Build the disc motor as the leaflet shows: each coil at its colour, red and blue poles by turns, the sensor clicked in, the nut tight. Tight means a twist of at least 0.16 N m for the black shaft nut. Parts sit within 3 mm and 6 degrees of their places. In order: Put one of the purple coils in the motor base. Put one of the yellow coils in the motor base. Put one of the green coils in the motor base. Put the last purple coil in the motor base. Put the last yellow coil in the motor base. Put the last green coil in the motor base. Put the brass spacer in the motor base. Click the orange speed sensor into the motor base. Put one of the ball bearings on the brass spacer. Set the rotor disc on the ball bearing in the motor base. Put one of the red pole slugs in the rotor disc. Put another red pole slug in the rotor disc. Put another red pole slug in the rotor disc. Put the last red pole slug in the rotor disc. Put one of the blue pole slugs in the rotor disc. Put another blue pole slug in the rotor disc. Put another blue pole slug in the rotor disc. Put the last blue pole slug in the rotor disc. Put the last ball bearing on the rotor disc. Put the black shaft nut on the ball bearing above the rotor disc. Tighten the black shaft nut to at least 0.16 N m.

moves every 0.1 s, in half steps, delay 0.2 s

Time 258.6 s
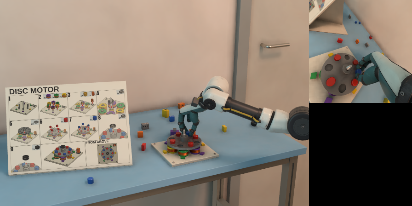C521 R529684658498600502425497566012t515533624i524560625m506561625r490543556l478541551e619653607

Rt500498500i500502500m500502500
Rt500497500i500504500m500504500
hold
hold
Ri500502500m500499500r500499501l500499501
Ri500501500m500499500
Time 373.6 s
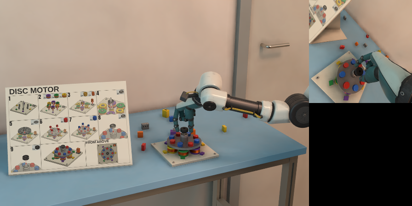C521 R525676647498600501438498578006t498533624i532563626m507545568r490542560l478541554e619646616

Ri495494498m500500501r500500501l500500501
Rt509504499i494494497
Rt510505498i493494497
Rt511505498i492494497
Rt512506498i492494498l501500500
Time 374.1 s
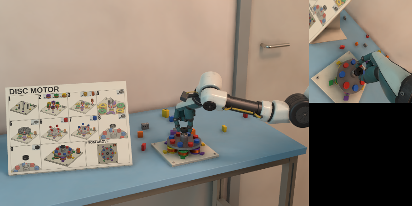C521 R525676647498600501438499578006t502533624i528563626m507545569r490542561l478541556e619646616

Rt512508498i493493498
Rt511509497i494491497
Rt509510497i496490498
Rt504500500i497500500
Rt503497500i499503500
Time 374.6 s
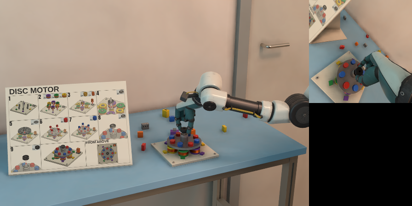C521 R525676647498600501438498578013t513528625i516567626m507545569r490542561l479541556e619646616

Rt502496500i500505500
Rt497497499i503503499
Rt489500500i510500500
Rt483505500i515495500
Rt483508500i515492500
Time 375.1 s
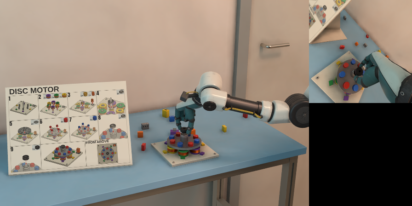C521 R525676647498600501438498578019t515524624i516572625m507545569r490542561l479541556e619646616

Rt491509499i509492499
Rt500510499i500491499
Rt507511499i495490498
Rt508510499i494490498
Rt509506500i495493498
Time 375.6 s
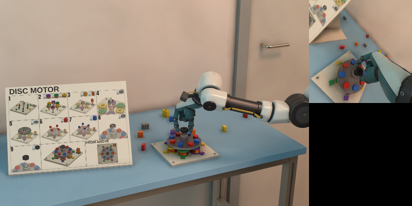C521 R525676647498600501438498578004t499534624i531561625m507545569r490542561l479541556e619646616

Rt509505500i495494498
Rt510505499i494494498
Rt512505498i493494497
Rt513506498i492494497
Rt513507498i492493497
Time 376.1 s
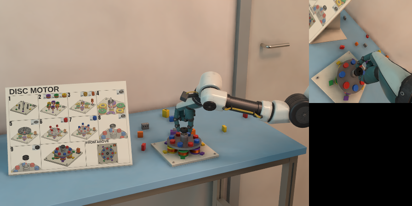C521 R525676647498600501438498578007t502532624i527563626m507545569r490542561l479541556e619646616

Rt512509498i492492498
Rt511510497
hold
Rt503498500i498502500
Rt502495500i499504500
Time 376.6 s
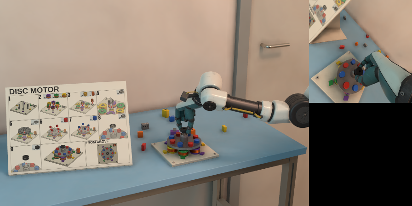C521 R525676647498600501438498578013t515528625i515568626m507545569r490542561l479541556e619646616

Rt499496500i500504500
Rt493498499i507502499
Rt485503500i514498500
Rt482507500i516493500
Rt487509500i512492500
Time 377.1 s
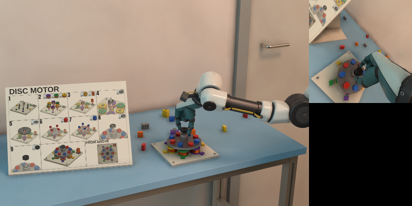C521 R525676647498600501438498578019t512524624i518571626m507545569r490542561l479541556e619646616

Rt496510499i503491499
Rt505511499i497490498
Rt509511499i494489498
Rt509506500i495493498
Rt509505500i495494498
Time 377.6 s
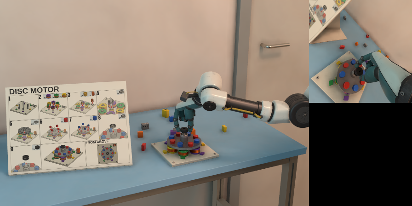C521 R525676647498600501438499578003t499535624i531561625m507545569r490542561l479541556e619646616

Rt510504499i494494497
Rt511505499i493494498
Rt512505498i493494497
Rt512507498i492493498
Rt513508497i493492497
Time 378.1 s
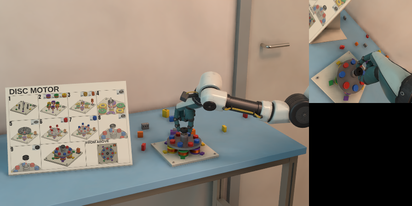C521 R525676647498600501438498578008t503531624i525564626m507545569r490542561l479541556e619646616

Rt512509497i494491497
Ri497490498
Rt505500500i498501500
Rt503497500i499504500
Rt502496500i499504500
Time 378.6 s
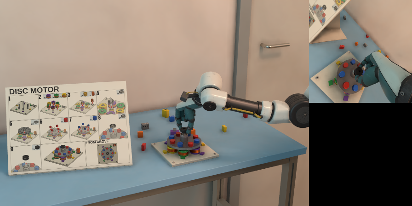C521 R525676648498600501438498578014t515528624i515568626m507545569r490542561l479541556e619646616

Rt496497500i503503500
Rt488500500i511499500
Rt482506500i516494500
Rt484509499i515492499
Rt493510499i507491499
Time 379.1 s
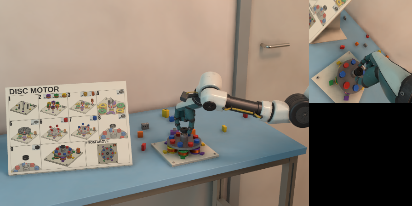C521 R525676647498600501438498578019t509524625i522571626m507545569r490542561l479541556e619646616

Rt502510499i499491498
Rt508511499i494489498
Rt509507500
Rt509506500i495494499
Rt509505500i494494498
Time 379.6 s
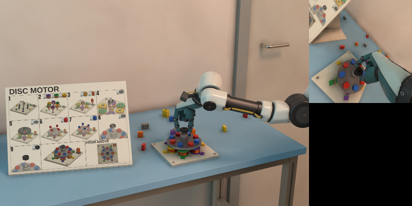C521 R525676647498600501438498578003t499535624i530560625m507545569r490542561l479541556e619646616

Rt510505499i493495498
Rt511505498i492494497
Rt512506498i492494497
Rt513508497i493493497
Rt512509497i494492497
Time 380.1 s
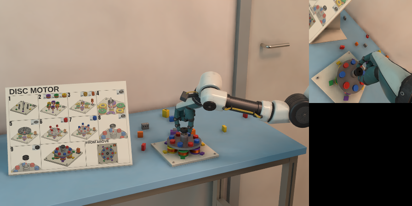C521 R525676647498600501438498578010t505530624i524565626m507545569r490542561l479541556e619646616

Rt510510497i496491498
Rt505500500i497500500
Rt503498500i499503500
Rt502496500i499504500
Rt498497500i501503500
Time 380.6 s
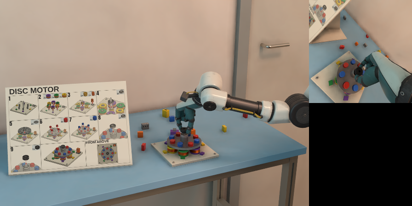C521 R525676648498600501438498578015t516527624i515568626m507545569r490542561l479541556e619646616

Rt491499500i508501500
Rt484503500i515496500
Rt482508500i516493500
Rt489509500i510492500
Rt498510499i501491499
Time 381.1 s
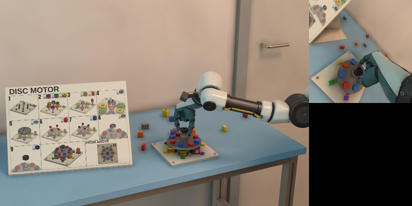C521 R525676647498600501438498578017t505525625i526570626m507545569r490542561l479541556e619646616

Rt506511499i495489498
Rt509510499i494489498
Rt509506500i495493498
hold
R503498498t510505499i494494497
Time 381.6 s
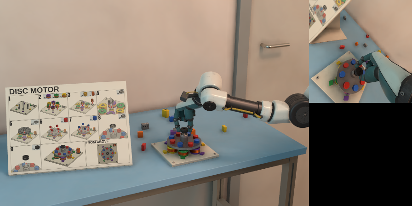C521 R525676647498600501438498578003t500535624i530561626m507545569r490542561l479541556e619646616

Rt511505498i493494497
Rt512505498i492494497
Rt513506497i492493497
Rt513508497i493492497
Rt511509497i494490497
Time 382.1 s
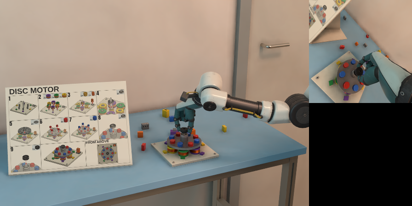C521 R525676647498600501438498578011t506530624i523566626m507545569r490542561l479541556e619646616

Rt508510498i497490498
Rt503498500i498501500
Rt501496500i499504500
R500496497t500495500
Rt494497500i505502500
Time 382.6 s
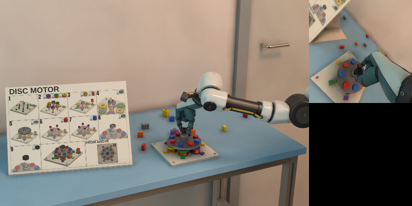C521 R525676647498600501438498578015t516527624i515569626m507545569r490542561l479541556e619646616

Rt487501500i513498500
Rt482507500i517494500
Rt486509500i513492500
Rt494510499i505491499
Rt504511499i498490498
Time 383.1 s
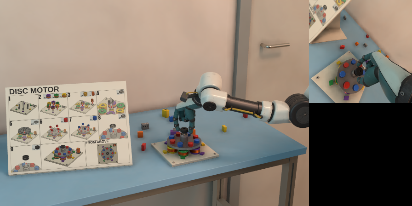C521 R525676647498600501438499578015t501527625i529568626m507545569r490542561l479541556e619646616

Rt508511499i494489498
Rt509506500i495492499
Rt509505500i495493499
Rt509505500i494494498
Rt510505499i493494497
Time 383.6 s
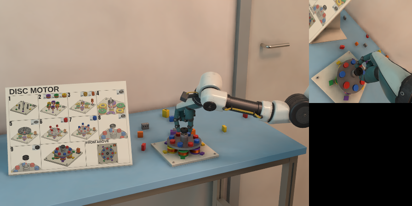C521 R525676647498600501438498578003t500535624i530561626m507545569r490542561l479541556e619646616

Rt511505498i492494497
Rt513506498i493494497
Rt513507497i493493497
Rt512509497i493491497
Rt510510497
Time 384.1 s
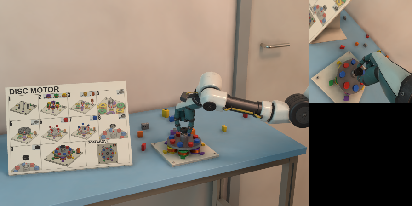C521 R525676647498600501438498578011t507529624i522566626m507545569r490542561l479541556e619646616

Rt505500500i497500500
Rt503497500i499503500
Rt502496500i500504500
Rt497497500i502503500
Rt489500500i509500500
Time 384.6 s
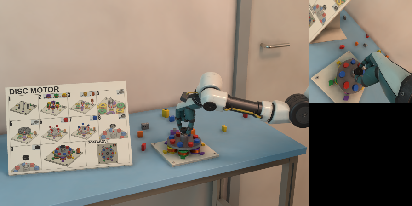C521 R525676647498600501438498578017t516526624i514570626m507545569r490542561l479541556e619646616

Rt483504500i515495500
Rt483508500i516492500
Rt491509499i509491499
Rt500510499i500491499
Rt507511499i495490498
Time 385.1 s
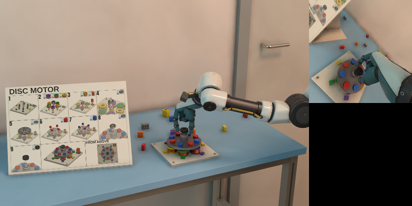C521 R525676647498600501438499578012t498528625i531566626m507545569r490542561l479541556e619646616

Rt508510499i494490498
Rt509506500i495493498
Rt509505500i495494498
Rt511504499i494494497
Rt511505498i493494497
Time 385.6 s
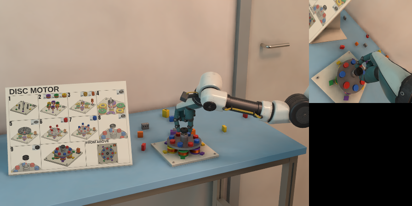C521 R525676647498600501438498578004t500535624i529561626m507545569r490542561l479541556e619646616

Rt512505498i492494497
Rt512507498i492493498
Rt512508498i493492498
Rt510510497i495491498
Rt509510497
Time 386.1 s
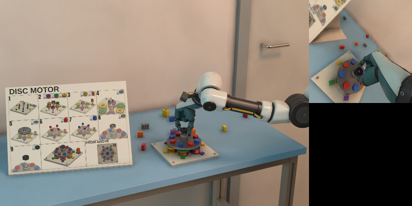C521 R525676647498600501438498578012t509529624i520567626m507545569r490542561l479541556e619646616

Rt503498500i498502500
Rt502495500i499504500
Rt499496500i500504500
Rt493498499i507502499
Rt485503500i513497500
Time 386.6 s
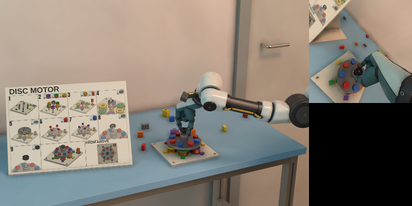C521 R525676647498600501438498578018t516525625i514570626m507545569r490542561l479541556e619646616

Rt482507500i517493500
Rt487509500i512492500
Rt497510499i504491499
Rt505511499i496490498
Rt509511499i494489498
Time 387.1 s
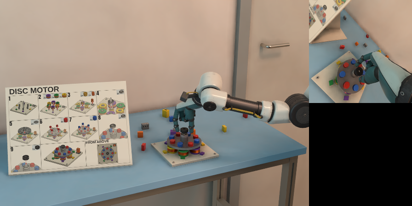C521 R525676647498600501438499578009t497531624i532565626m507545569r490542561l479541556e619646616

Rt509506500i495493498
Rt509505500i495493498
Rt510505499i494494497
Rt511505498i493494497
Rt512506498i492494497
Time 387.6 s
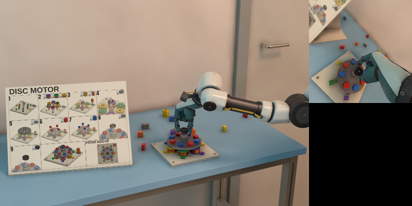C521 R525676647498600501438498578005t501534624i529562626m507545569r490542561l479541556e619646616

Rt512506498i492493498
Rt512508498i493492498
Rt511509497i494491497
Rt509510497i497490497
Rt504499500i497501500
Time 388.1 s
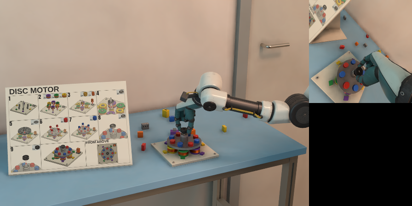C521 R525676647498600501438498578013t511528625i518567626m507545569r490542561l479541556e619646616

Rt502496500i498504500
Rt501496500i499504500
Rt496497500i504503500
Rt488501500i511499500
Rt482506500i516495500
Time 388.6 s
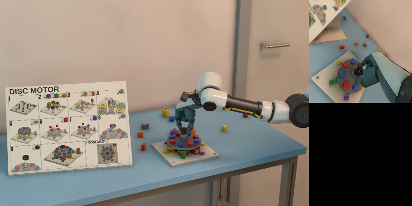C521 R525676647498600501438498578019t516524624i514571626m507545569r490542561l479541556e619646616

Rt484508500i515492500
Rt492509499i507491499
Rt502510499i499490498
Rt508511499i494489498
Rt509507500
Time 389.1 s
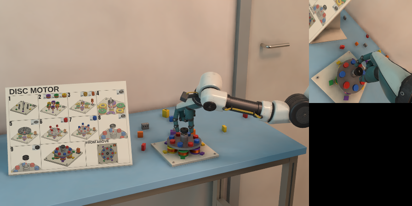C521 R525676647498600501438499578007t497532624i532563625m507545569r490542561l479541556e619646616

Rt509505500i495493499
Rt509505499i494494497
Rt510505499i493494497
Rt511505498i492494497
Rt512506498i492494498
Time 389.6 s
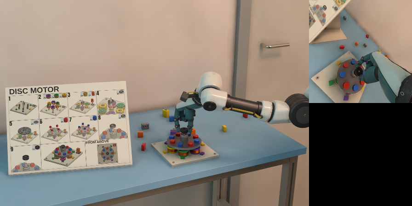C521 R525676647498600501438498578006t501533624i528562626m507545569r490542561l479541556e619646616

Rt513507497i493493497
Rt512509497i493491497
Rt511510497
Rt506500500i497500500
Rt503498500i499503500
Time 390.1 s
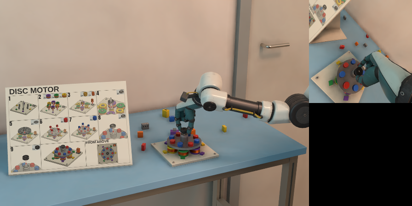C521 R525676648498600501438498578013t513528624i516568626m507545569r490542561l479541556e619646616

Rt501496500i499504500
Rt498497500i501503500
R502498499t490499500i508501500
Rt484503500i515496500
Rt482508500i516492500
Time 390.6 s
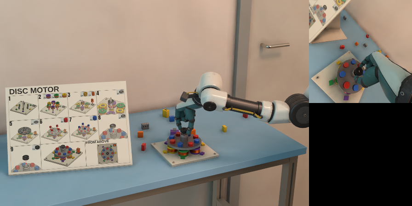C521 R525676647498600501438498578019t516524624i515572626m507545569r490542561l479541556e619646616

Rt489509500i510491500
Rt498510499i502491499
Rt507511499i496490498
Rt509510499i494490498
Rt509505500i495493498
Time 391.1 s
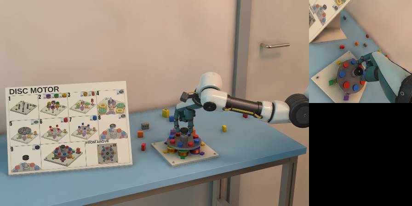C521 R525676647498600501438498578004t498534624i531562625m507545569r490542561l479541556e619646616

Ri495494498
Rt510504499i494494497
Rt511505498i493494497
Rt512505498i492494497
Rt512506497i492493497
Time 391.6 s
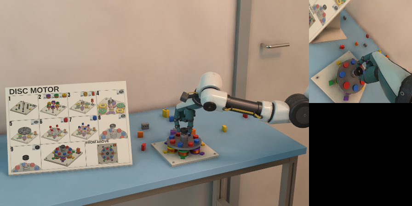C521 R525676647498600501438498578006t502533624i527563626m507545569r490542561l479541556e619646616

Rt512508497i493492497
Rt511510497i495491498
hold
Rt505499500i498501500
Rt503496500i499504500
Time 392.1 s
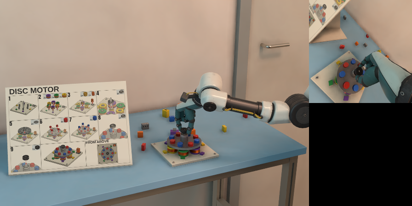C521 R525677648499600501438498578014t513528624i516568626m507545569r490542561l479541556e619646616

Rt501496500
Rt494498500i505502500
Rt486502500i512498500
Rt482506500i516494500
Rt486509500i513492500
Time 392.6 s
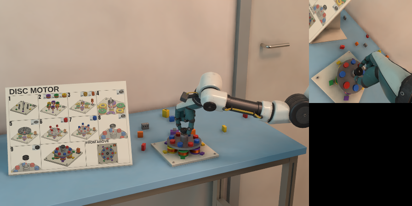C521 R525676647498600501438498578019t513524624i517571626m507545569r490542561l479541556e619646616

Rt495509499i506492499
Rt504511499i498490498
Rt508511499i494489498
Rt509506500i494492498
Ri495493498
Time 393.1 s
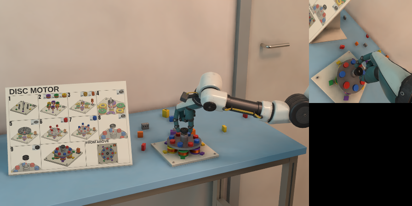C521 R525676647498600501438499578003t499535624i531561625m507545569r490542561l479541556e619646616

Rt509505499i494494497
Rt510505499i493494498
Rt512505498i493494497
Rt512506498i492494498
Rt512508497i492493497
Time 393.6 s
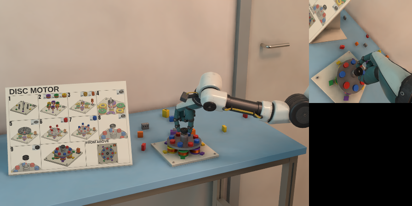C521 R525676647498600501438498578008t503532624i526564626m507545569r490542561l479541556e619646616

Rt511509497i493491497
Rt509510497
Rt505500500i498500500
Rt503497500i499503500
Rt502496500i499505500
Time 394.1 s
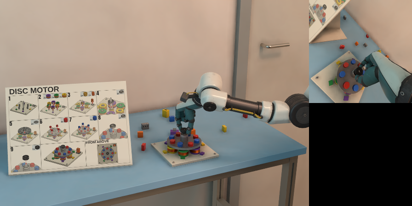C521 R525676648498600501438498578013t515528624i515567625m507545569r490542561l479541556e619646616

Rt497497500i502503500
Rt489500500i509500500
Rt483505500i516495500
Rt483508500i516492500
Rt491509499i509492499
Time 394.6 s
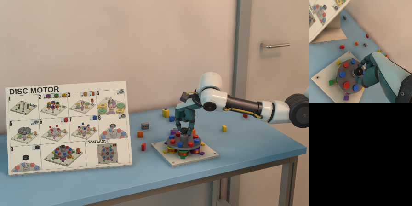C521 R525676647498600501438498578019t510524624i520571626m507545569r490542561l479541556e619646616

Rt500510499i500491499
Rt507511499i494489498
Rt508509499i494490498
Rt509506500i495493498
Rt509505500i495494498
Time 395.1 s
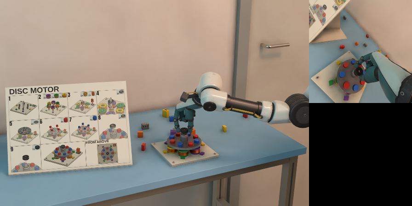C521 R525676647498600501438498578003t499535624i530561626m507545569r490542561l479541556e619646616

Rt510505499i494494497
Rt512505498i493494497
Rt512505498i492494497
Rt513507498i492493498
Rt513508498i493492498
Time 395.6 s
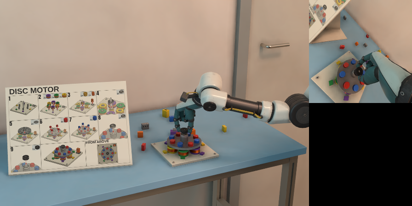C521 R525676647498600501438498578009t504531624i525565626m507545569r490542561l479541556e619646616

Ri495491498
Rt508510497
Rt503498500i498502500
Rt502495500i499504500
Rt499496500i500504500
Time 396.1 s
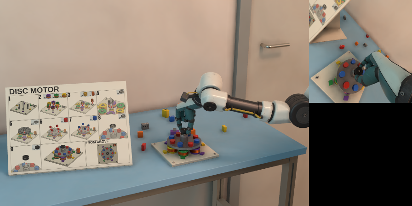C521 R525676648498600501438498578014t515528625i515568626m507545569r490542561l479541556e619646616

Rt493498499i507502499
Rt485503499i513497499
Rt483507500i517493500
Rt487509500i512492500
Rt497510500i504491500
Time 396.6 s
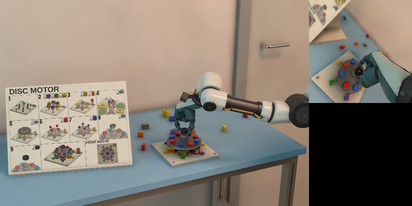C521 R525676647498600501438498578017t506525624i524570625m507545569r490542561l479541556e619646616

Rt504511499i496490498
Rt508511499i493489498
Rt509506500i495493498
Ri495494498
Rt510504499i495494497
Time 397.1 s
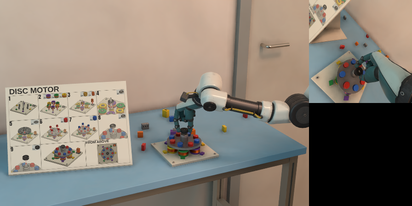C521 R525676647498600501438498578003t499535624i530561626m507545569r490542561l479541556e619646616

Rt511505498i493494497
Rt512505498i493494497
Rt512506498i492493498
Rt512508498i492492498
Rt511509497i493491498
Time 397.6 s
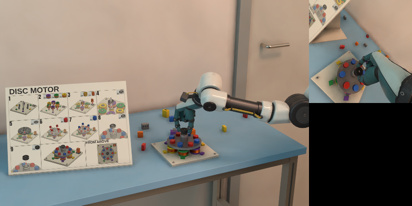C521 R525676647498600501438498578010t506530624i524565626m507545569r490542561l479541556e619646616

Rt509510497
Rt505499500i498501500
Rt503496500i500504500
Rt501496500
Rt496497499i504503499
